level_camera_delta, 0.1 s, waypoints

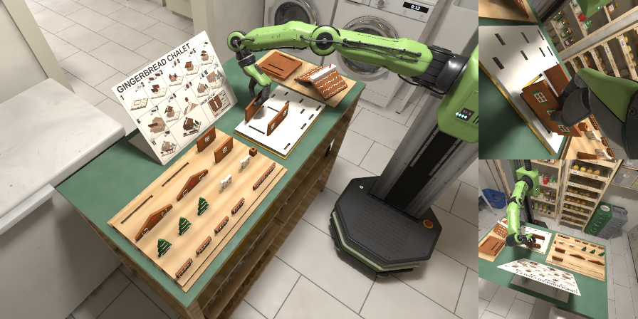R 59 751 875, -17 93 -31, 92 4 -40, 2, tips 15 35 125, 19 53 126, 4 52 124, -12 50 120. Base. Camera 836, -1 78 62, 100 1 0

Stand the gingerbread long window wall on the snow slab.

R500500500500501500498t501520493i500484493m501497499r500497498 B500500500
